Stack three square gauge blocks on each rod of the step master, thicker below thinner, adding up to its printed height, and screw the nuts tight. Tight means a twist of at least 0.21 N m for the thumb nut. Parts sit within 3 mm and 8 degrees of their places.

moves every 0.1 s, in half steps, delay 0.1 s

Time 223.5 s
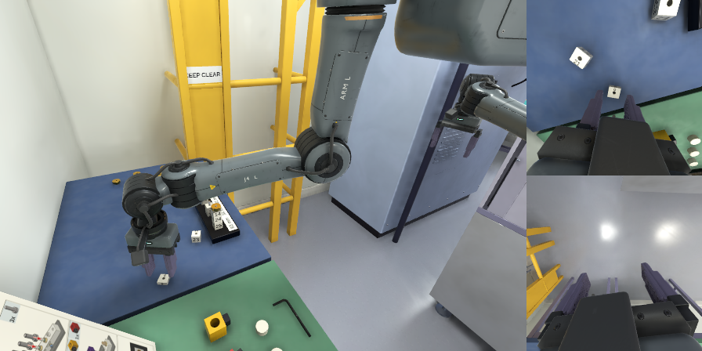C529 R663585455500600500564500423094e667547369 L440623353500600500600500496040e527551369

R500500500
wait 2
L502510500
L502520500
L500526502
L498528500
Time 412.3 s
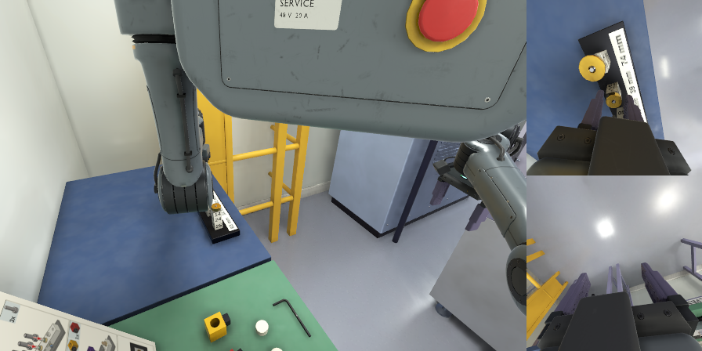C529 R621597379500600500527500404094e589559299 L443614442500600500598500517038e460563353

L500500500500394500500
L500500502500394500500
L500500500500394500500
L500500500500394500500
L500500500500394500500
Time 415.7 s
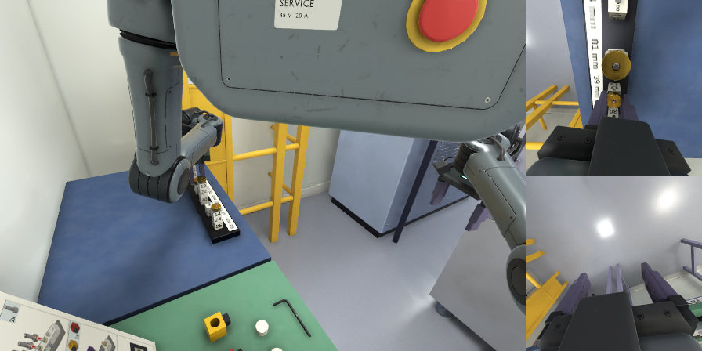C529 R621597379500600500527500404094e589559299 L443614442500600500401500485026e449562360

L500500500500602500500
L500500500500604500500
L500500500500604500500
L500500500500602500500
L500500500500602500500
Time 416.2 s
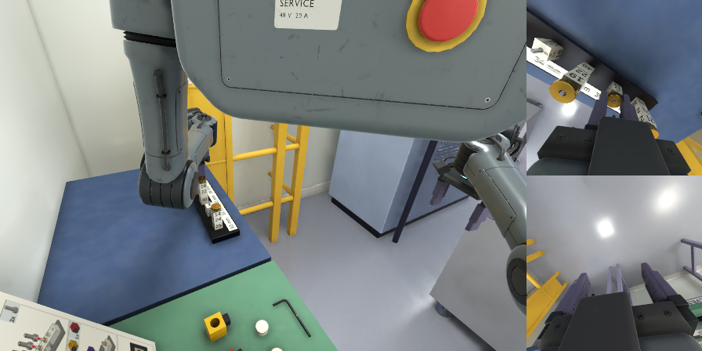C529 R621597379500600500527500404094e589559299 L443614442500600500434500575026e454562356

L500500500500604500500
L500500500500604500500
L500500500500602500500
L500500500500602500500
L500500500500602500500
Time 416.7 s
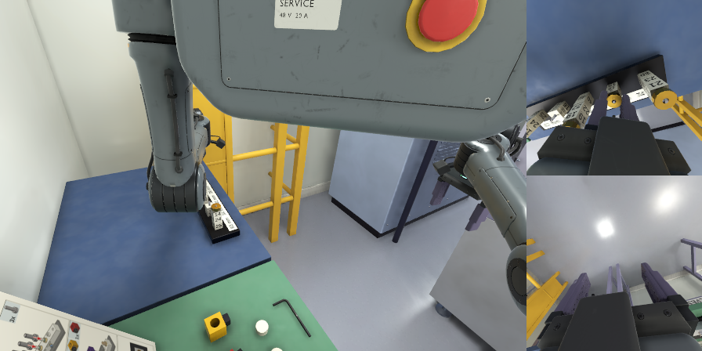C529 R621597379500600500527500404094e589559299 L443614442500600500528500596026e459563353

L500500500500602500500
L500500502500602500500
L500500502500602500500
L500500502500604500500
L500500502500604500500
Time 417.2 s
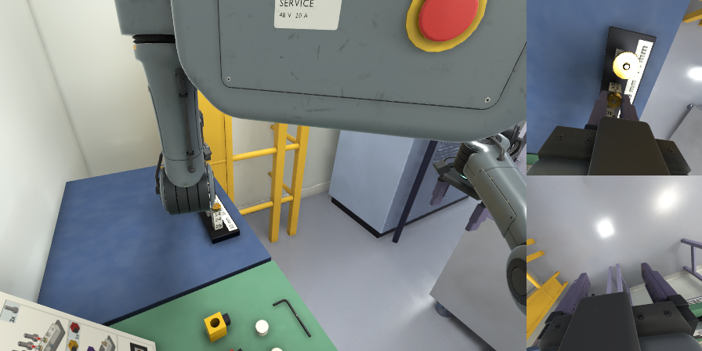C529 R621597379500600500527500404094e589559299 L443614442500600500596500528026e464563354

L500500502500602500500
L500500502500602500500
L500500502500604500500e518500519
L500500502500604500500
L500500502500602500500
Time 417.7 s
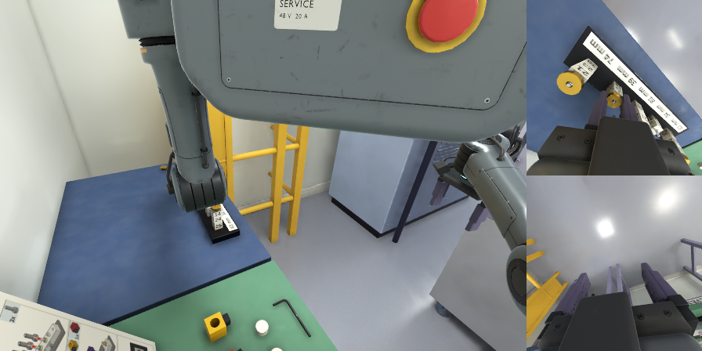C529 R621597379500600500527500404094e589560299 L443614442500600500575500434026e468563358

L500500502500602500500
L500500502500602500500
L500500502500602500500
L500500502500604500500
L500500500500604500500
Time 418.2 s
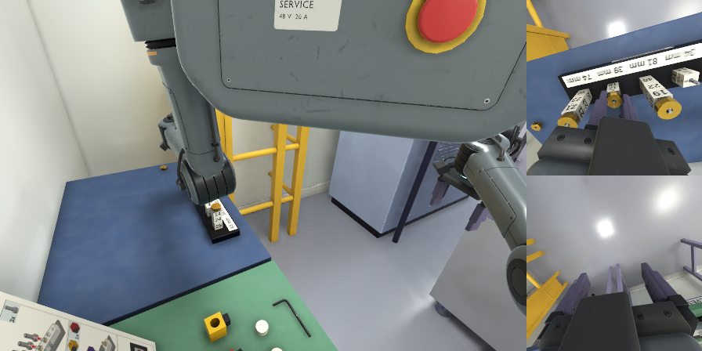C529 R621597379500600500527500404094e589559299 L443614442500600500486500401026e471562364

L502500500500602500500
L502502500500602500500e504498511
L500502500500604500500e498500500
L500502500500602500500e498500498
L500502500500582500500
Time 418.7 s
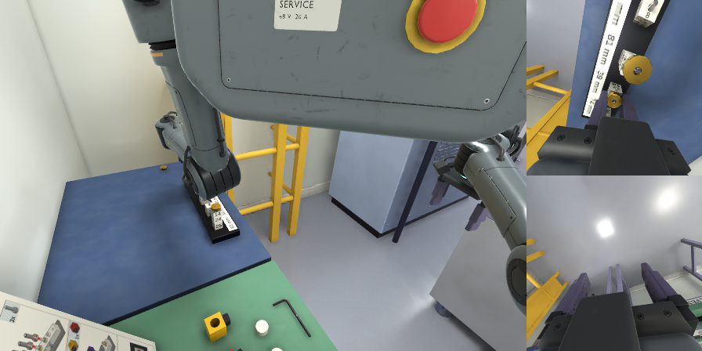C529 R621597379500600500527500404094e589559299 L443614442500600500410500456026e472561367

L500500500500556500500e501498504
L500500500500530500500
L500500500500512500500
hold
hold
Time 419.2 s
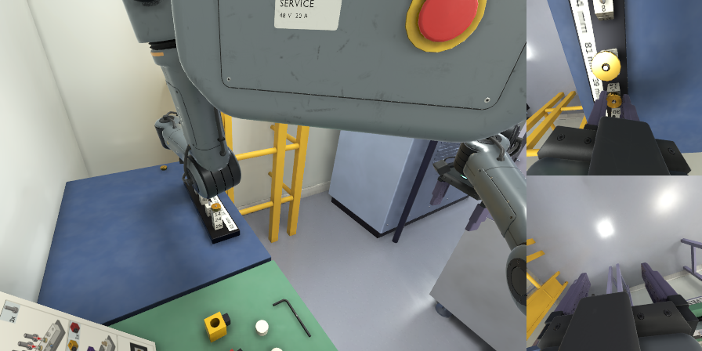C529 R621597379500600500527500404094e589559299 L443614442500600500402500481027e472561367

L500500500500502500515
hold
hold
hold
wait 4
L500500500500494500500
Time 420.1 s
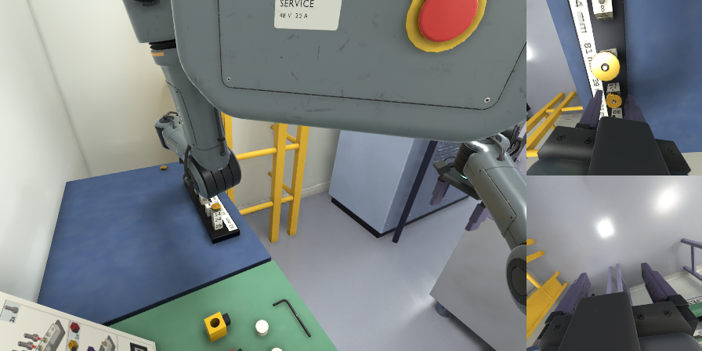C529 R621597379500600500527500404094e589559299 L443614442500600500402500482042e472561367

L500500500500480500500
L500500500500458500500
L500500500500430500500
L500500500500410500500
L500500500500404500500
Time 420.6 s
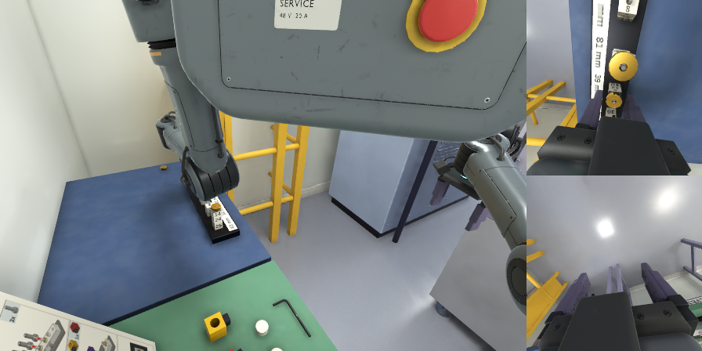C529 R621597379500600500527500404094e589559299 L443614442500600500418500443042e471562364

L500500500500404500500
L500500500500404500500
L500500500500404500500
L500500500500404502500
L500500500500404502500
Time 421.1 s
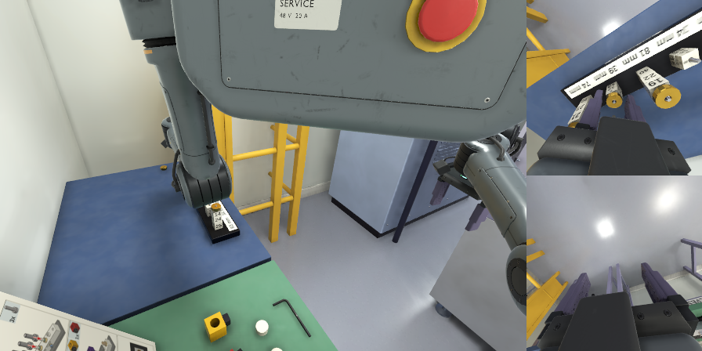C529 R621597379500600500527500404094e589559299 L443614442500600500498500400042e468563358

L500500498500404500500
L500500500500404500500
L500500500500404500500
L500500500500404500500
L500500500500404500500
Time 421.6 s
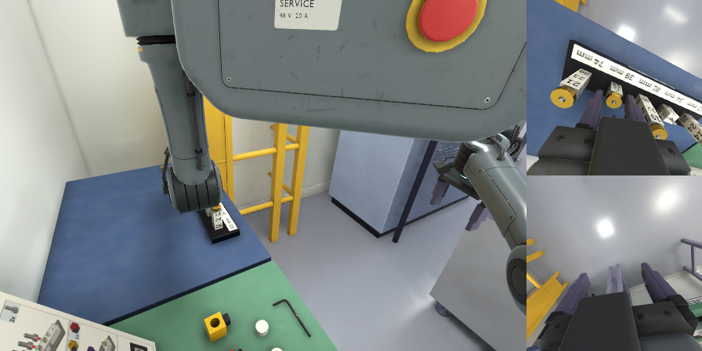C529 R621597379500600500527500404094e589559299 L443614442500600500579500439042e465563355

L500500500500404500500
L500500500500404500500
L500500502500404500500
L500500502500402502500
L500500500500414500500
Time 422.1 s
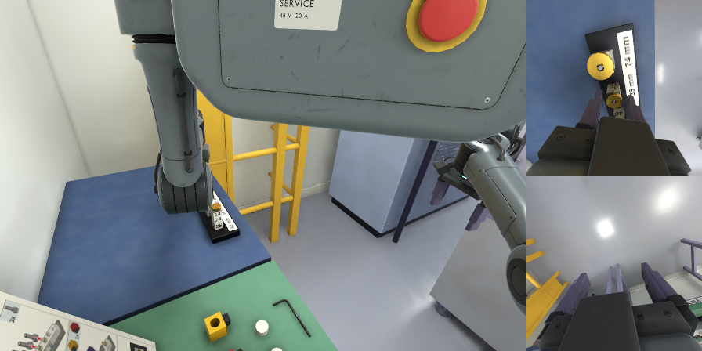C529 R621597379500600500527500404094e589559299 L443614442500600500596500529042e460563354

L500500498500438500500
L502496500500462500500
L500484500500484500500
L496466503
L491446508
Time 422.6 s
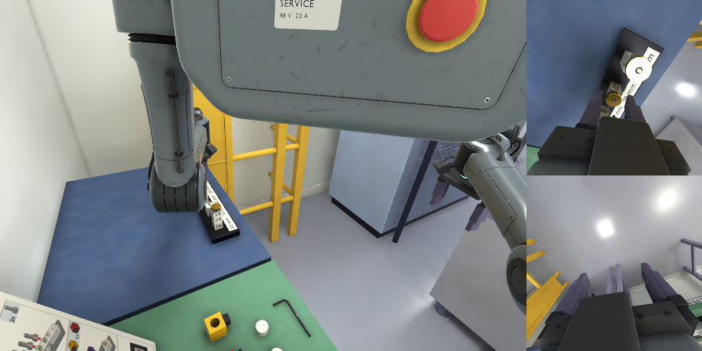C529 R621597379500600500527500404094e589559299 L443612442500600500575500566042e458563354

L481438520
L464444537
L447456555
L437472567
L430486572
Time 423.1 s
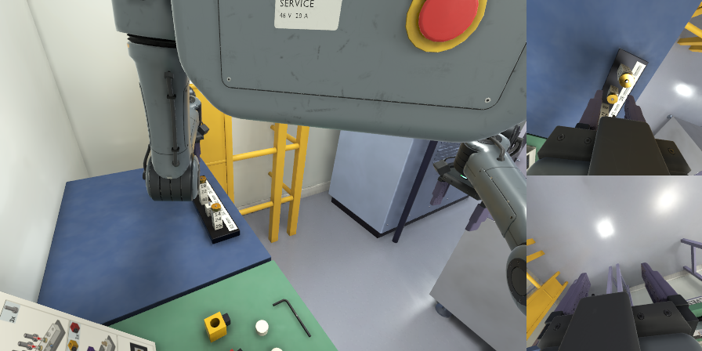C529 R621597379500600500527500404094e589559299 L433598452500600500576500565042e452561368

L428494573
L429498574
L427500575
L429502574
L430502572
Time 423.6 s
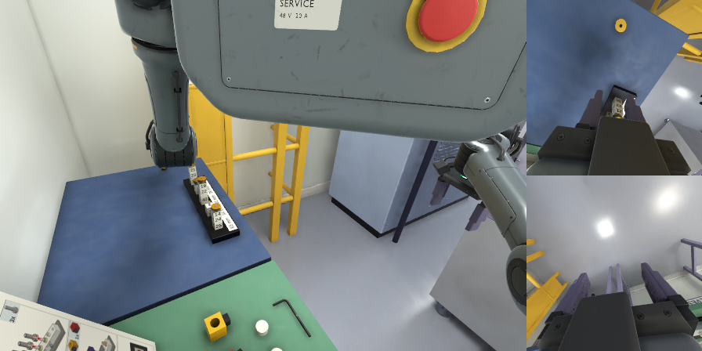C529 R621597379500600500527500404094e589559299 L413597472501600500576500565042e445552392

L433504567
L440508560
L450512550
L464516537
L476520525
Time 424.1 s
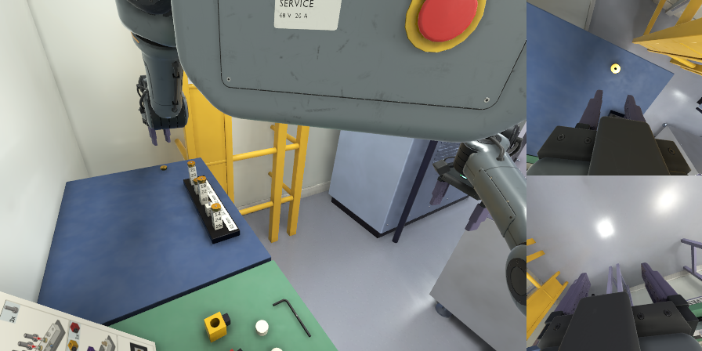C529 R621597379500600500527500404094e589559299 L397599489501600500576500565042e437536410

L488520512
L497514505
hold
hold
L500500500
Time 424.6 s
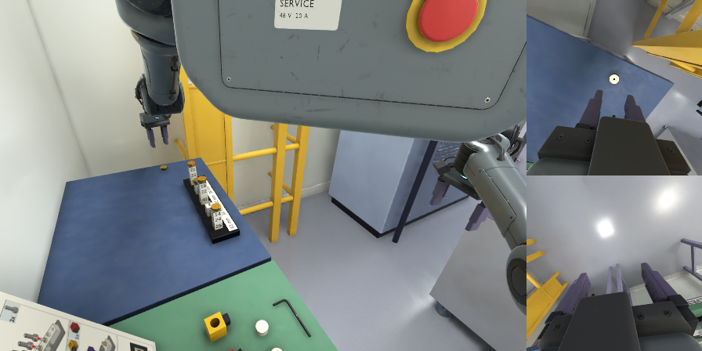C529 R621597379500600500527500404094e589559299 L395602491500600500576500565042e435533412

hold
R500502500 L500504500
R500514500e500514500 L500514500e498514498
R500530500e500532500 L500528500e498534498
R500542498e500542500 L500544498e500542500
R500550500e496542501 L500552498e500540502
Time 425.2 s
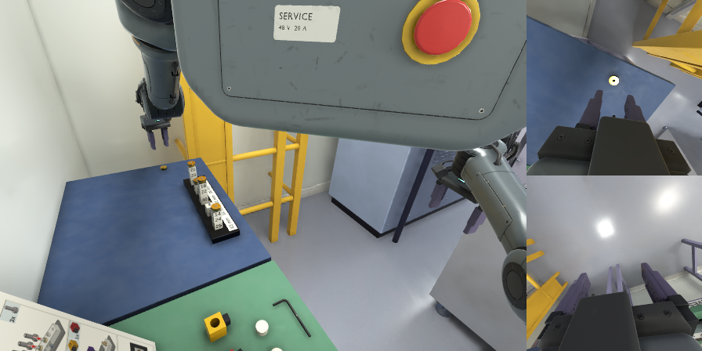C529 R621602379500600500527500404094e589565299 L395607491500600500576500565042e435539412

R500550500e494540501 L500548500e498538502
R500542500e498540500 L500540500e498538500
R500536500e502538500 L500536500e500538500
R500534500e502538500 L500536500e500538500
R500526500e506538499 L500526500e500540498
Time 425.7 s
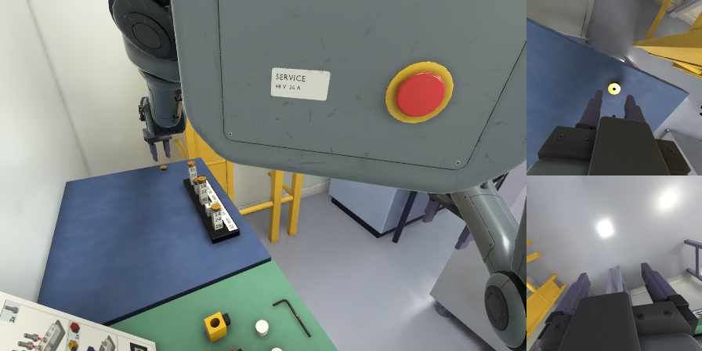C529 R621614379500600500527500404094e588576299 L395620491500600500576500565042e435550412

Re506524499 Le500526498
hold
L500500502
hold
hold
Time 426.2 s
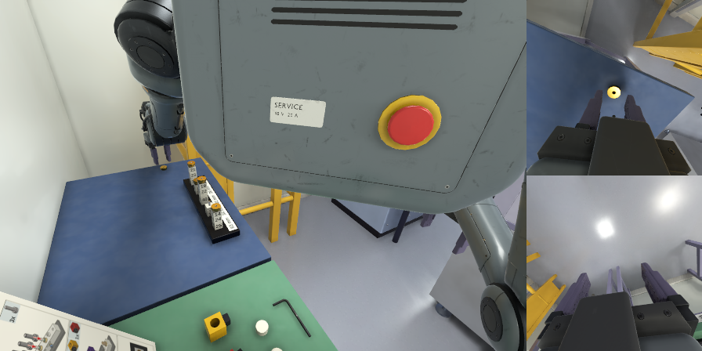C529 R621616379500600500527500404094e589579299 L395622491500600500576500565042e435553412

L500512498
L500522498
L500528500
L500530502
L500522500
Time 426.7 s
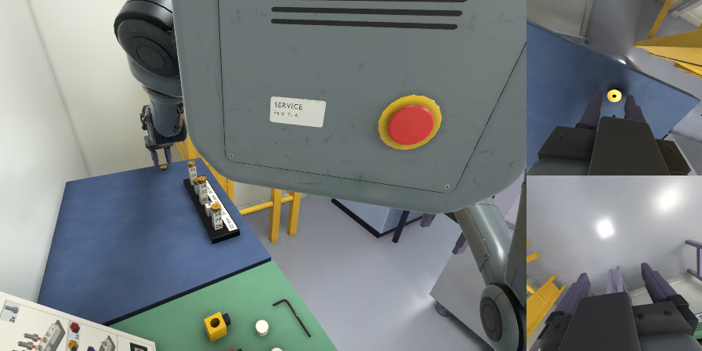C529 R621616379500600500527500404094e589579299 L395627491500600500576500565042e435551413

L500514500
hold
hold
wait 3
L500500500500500500460
L500500500500500500460
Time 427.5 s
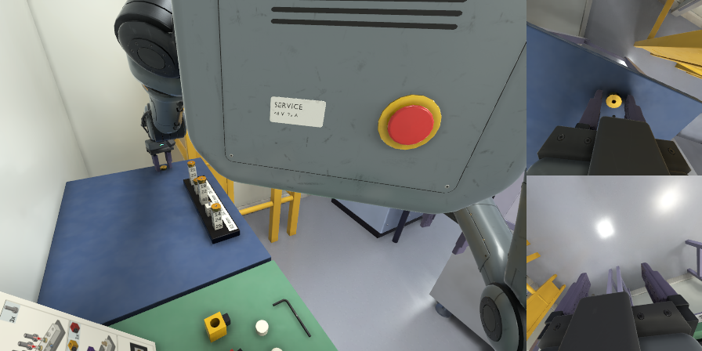C529 R621616379500600500527500404094e589579299 L395630491500600500576500565042e434551413

L500500500500500500460
hold
hold
L500500500500500500468
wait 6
L500496500
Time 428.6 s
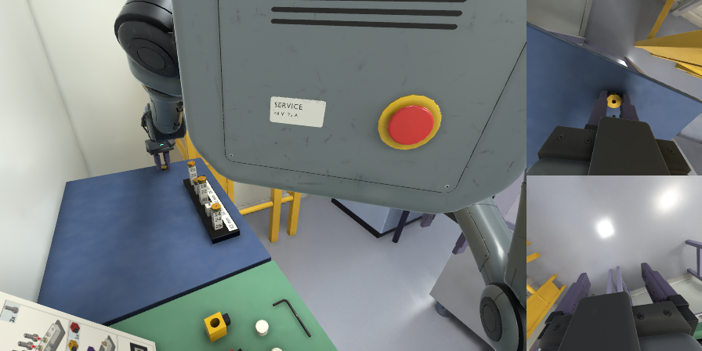C529 R621616379500600500527500404094e589579299 L395630491500600500576500565026e434551413

L500486500
L500476500
L500470500
L500472500
L500480500
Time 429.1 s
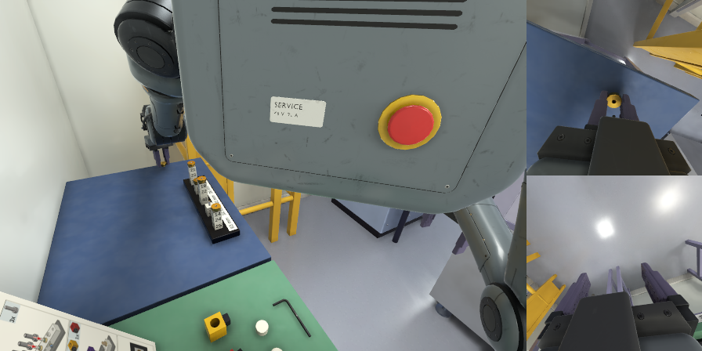C529 R621616379500600500527500404094e589579299 L395623491500600500576500565026e435553412

L500490500
hold
hold
L498498500
R500492500e502492500 L498492500e498492500
R500480500e502480500 L500480500e500478500
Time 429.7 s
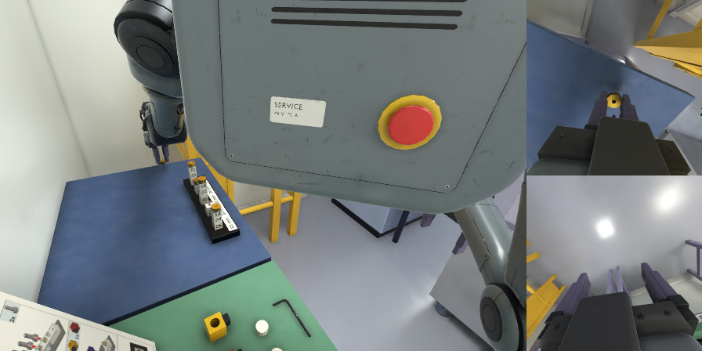C529 R621615379500600500527500404094e589578299 L395621491500600500576500565026e435553412

R500466500e500466500 L500466500e500466500
R500456500e500460500 L500456500e500460500
R500448500e504458501 L500446500e500460498
R500452500e504458501 L500452500e500460498
R500456500e502460500 L500458500e500458500
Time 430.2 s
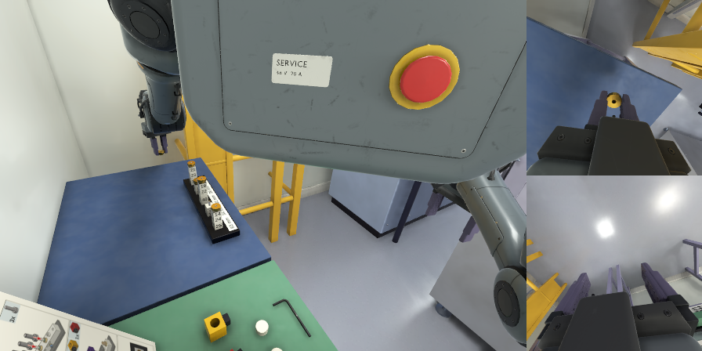C529 R621603379500600500527500404094e590567299 L395609491500600500576500565026e435542411

R498460500e500460500 L500460500e500458502
R500462500e498460500 L500460500e500458500
R500462500e498460500 L500460500e500458500
R500462500e500460500 L500460500e500460500
R500462500e500460500 L500460500e500460500
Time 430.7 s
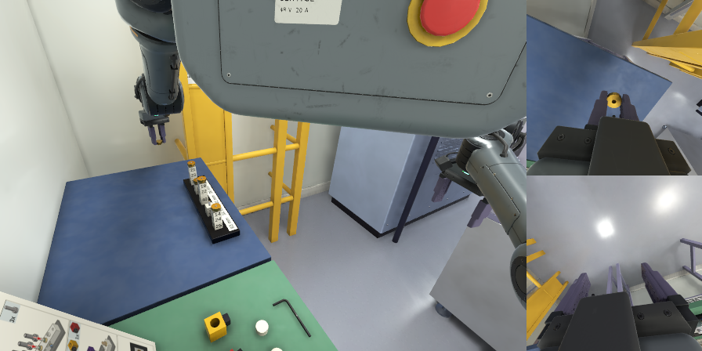C529 R621592379500600500527500404094e590556299 L395598491500600500576500565026e435531411

R500460500e500460500 L500460500e500460500
R500466500e496460501 L500468500e498458502
R500480500e492468500 L500480500e498464502
hold
hold
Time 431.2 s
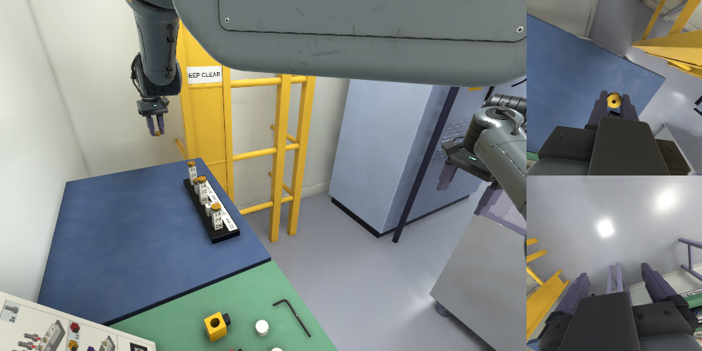C529 R621585379500600500527500404094e589547299 L395591491500600500576500565026e435522412

R500498500
hold
L500498500
L502498498500496500500
L510500488500482500500
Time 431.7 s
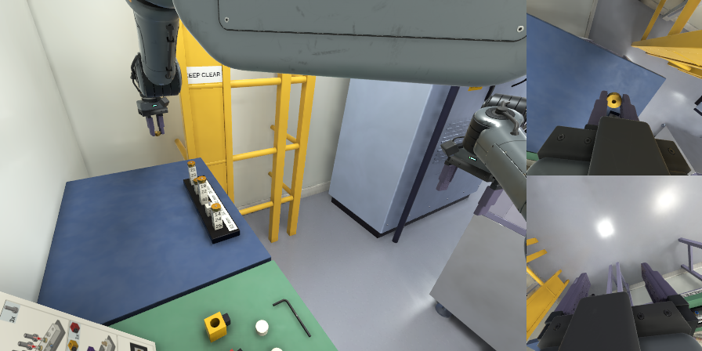C529 R621585379500600500527500404094e589548299 L395591491500600500575500566026e435522411

L520500476500470500500
L535502459498466500500
L546502442498466500500
L556502430500466500500
L561502423500466498500
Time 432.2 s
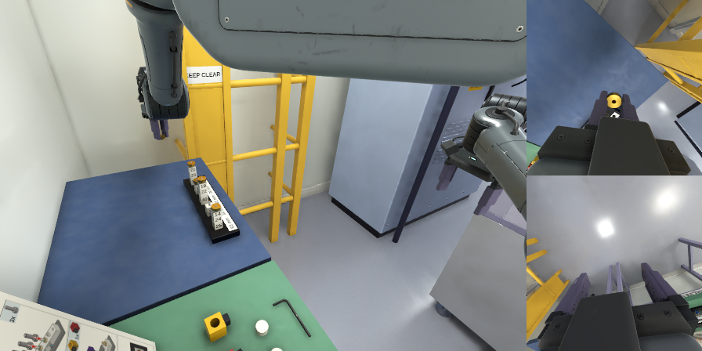C529 R621585379500600500527500404094e589548299 L405591478500600500551500586026e443537397

L563502421498466498500
L563502423498466500500
L563502423500466500500
L563502423500466498500
L563502423498466498500
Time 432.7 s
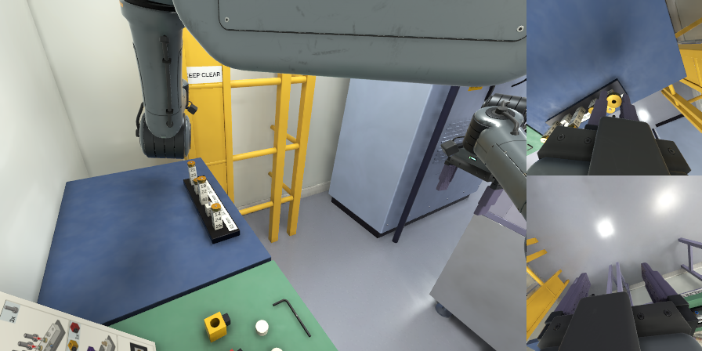C529 R621585379500600500527500404094e589548299 L423591456500600501520499598026e448548373

L563502423498466500500
L561504423498466500500
L561504421498466498500
L561502423500466498500
L563502423500466500500
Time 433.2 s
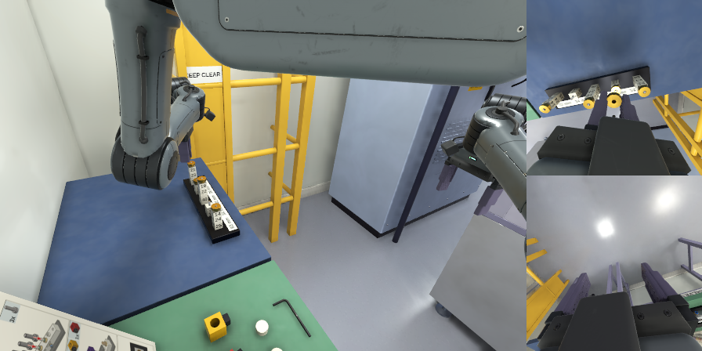C529 R621585379500600500527500404094e589548299 L440592435500600500487500599026e445549350

L563506423498466500500
L557514426498466500500
L551526435500466500500
L545536445500466498500
L535548459500466498500
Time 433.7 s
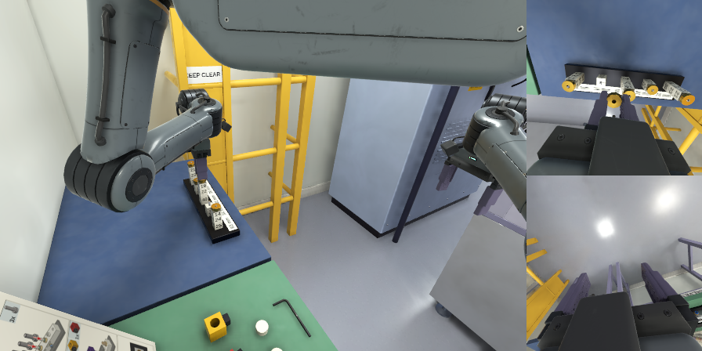C529 R621585379500600500527500404094e589548299 L455597416500600500455500589026e442546333

L523552473500466500500
L512546486500466500500
L503538495500470500500
L502526500500484502500
L502514500
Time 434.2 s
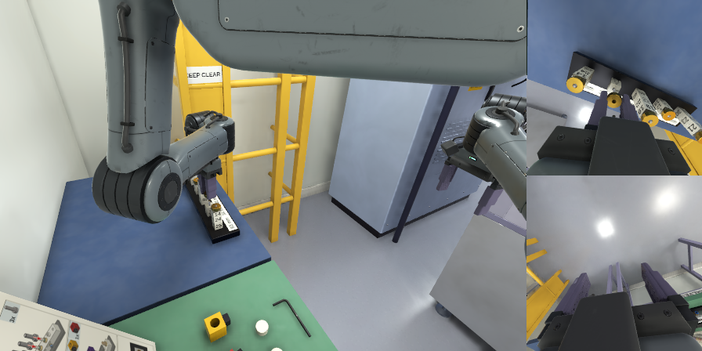C529 R621585379500600500527500404094e589548299 L459609412500600500432500574026e454547330

L498506500500500500500
hold
hold
hold
hold
hold
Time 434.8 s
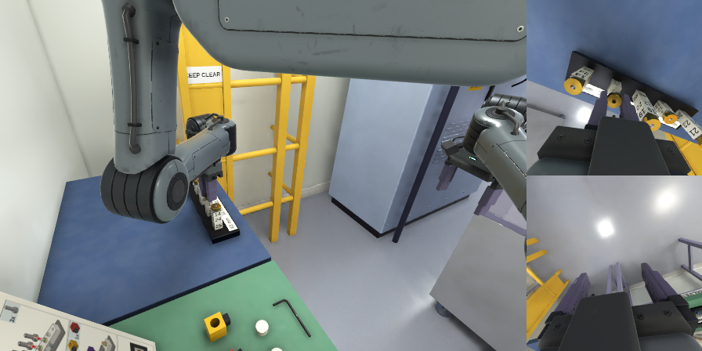C529 R621585379500600500527500404094e589548299 L459610412500600500432500574026e456548330

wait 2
L500504500
L500508500
L500510502
L500510502
L500510500
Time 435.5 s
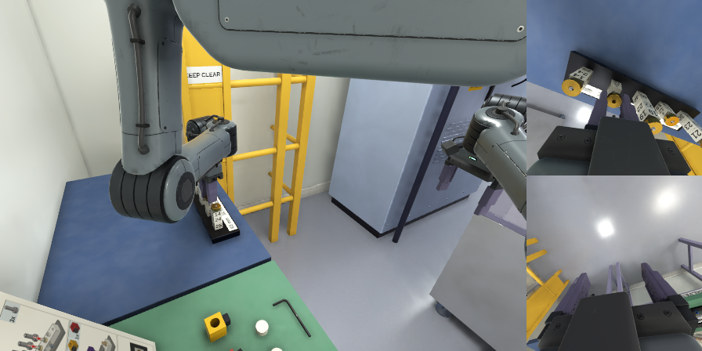C529 R621585379500600500527500404094e589548299 L459612412500600500432501574026e459548330

L500500500
hold
hold
hold
hold
hold
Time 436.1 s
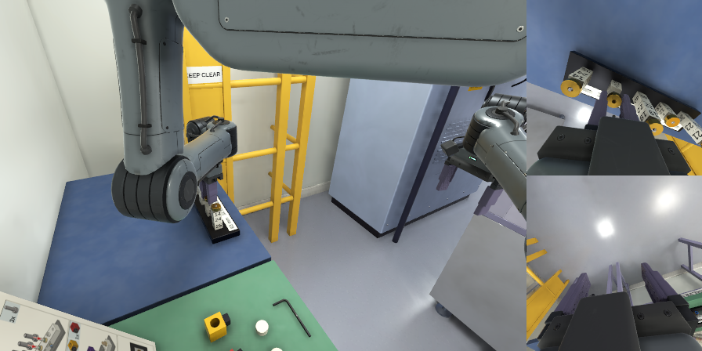C529 R621585379500600500527500404094e589548299 L459612412500600500432500574026e459548330

hold
L500500500
L500504500
L500506500
L500506500
L500506500
L500506500
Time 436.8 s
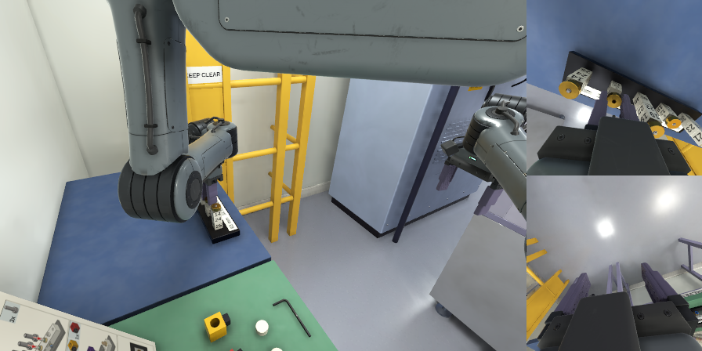C529 R621585379500600500527500404094e589548299 L459613412500600500432500574026e462548330

L500504500
L500504500
L500506500
L500506500
L500506500
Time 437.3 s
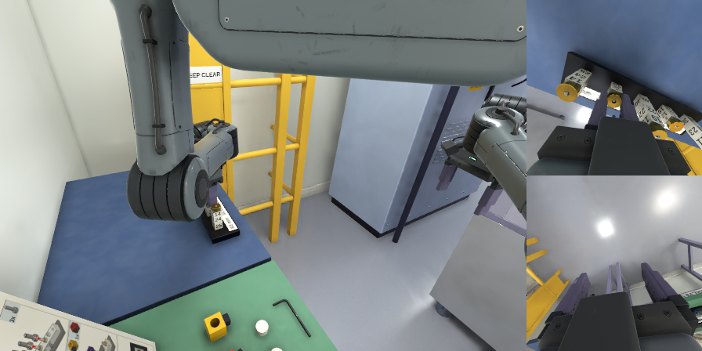C529 R621585379500600500527500404094e589548299 L459615412500600500432500574026e464548330

hold
hold
L500504500
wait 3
L498504500
hold
L500504502
L501504504
L500504502
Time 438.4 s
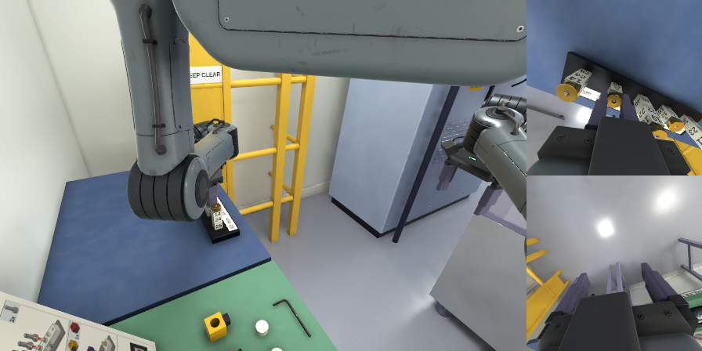C529 R621585379500600500527500404094e589548299 L459615412500600500432501574026e464548330

L502504502
L504502501
L502504500
hold
L504504497
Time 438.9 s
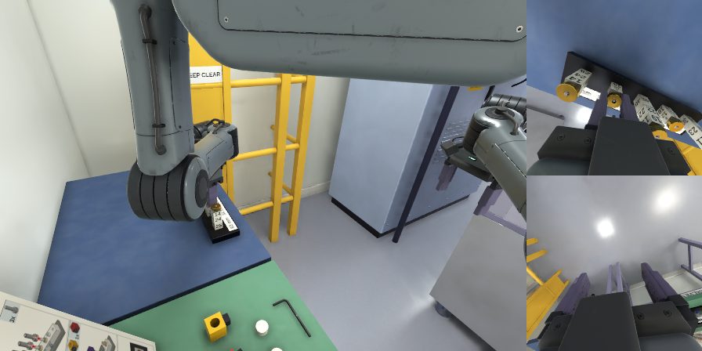C529 R621585379500600500527500404094e589548299 L459615412500600500432500574026e464548330

L502504498
L499504496
hold
hold
L497506496
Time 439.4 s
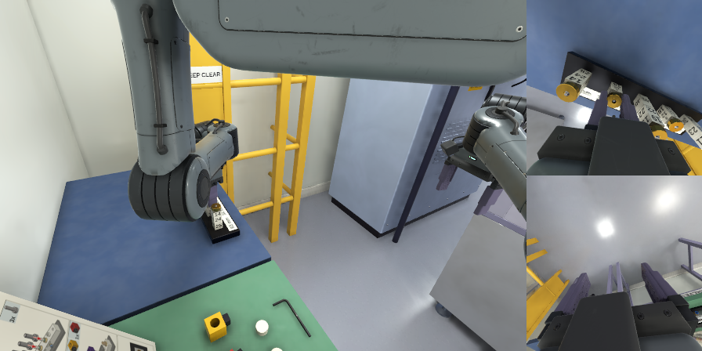C529 R621585380500600500527500404094e589548299 L459615412500600500432500574026e465548330

L495506497
L494506499
hold
L494504501
L494504503500500502500
